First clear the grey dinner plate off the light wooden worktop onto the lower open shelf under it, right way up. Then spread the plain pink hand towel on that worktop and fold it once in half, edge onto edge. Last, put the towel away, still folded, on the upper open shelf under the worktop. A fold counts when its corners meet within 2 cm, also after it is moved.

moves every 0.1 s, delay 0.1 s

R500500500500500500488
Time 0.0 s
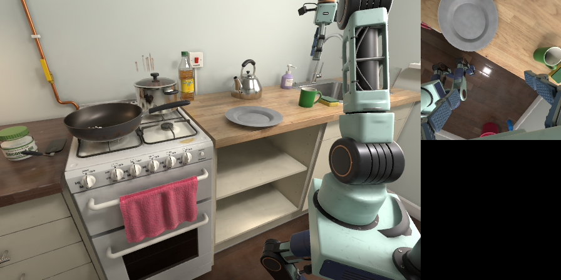C528 R605529477500600500534500594138e589490396

R495507498498504504500
R486518495495511511476
R482525494494515515500
R480525494493516516482
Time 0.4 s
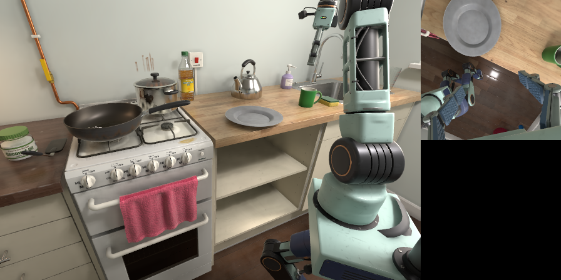C528 R601534475489599496544509590115e590490396

R480524494493516516500
R480526495493516516482
R480524494494515516500
R480524494494515516482
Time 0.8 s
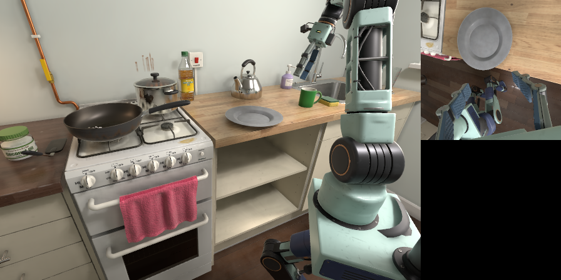C528 R592545472464593491559530574092e592490395

R481524494493516516500
R481525494493516516483
R484525494494516516500
R488524494494515515485
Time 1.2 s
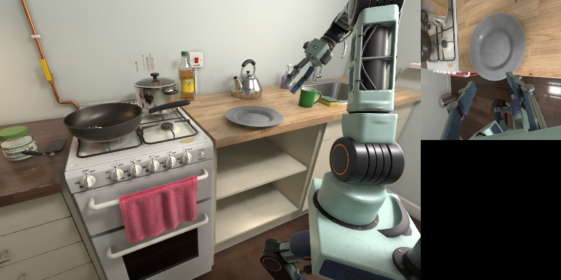C528 R584556470440580494565553555069e594489393

R492524495493516516500
R496524496493516516488
R500524496493516516500
R504524497493515515490
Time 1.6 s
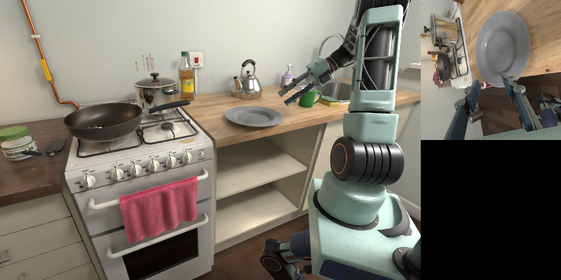C528 R581567468422563503560573532050e597489393

R509523497493515515500
R513523497493516516491
R515523498494516516500
R517523498494516515491
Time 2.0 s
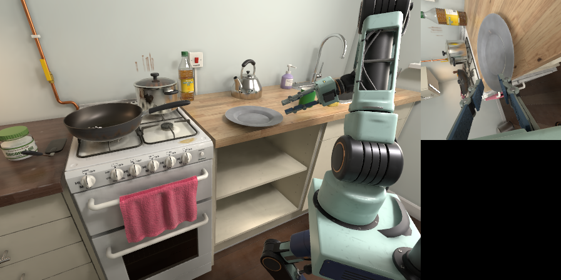C528 R585577466412543518546588510036e603492397

R518523498493515515500
R518523498493515516500
R513517499495512512500
R506507499
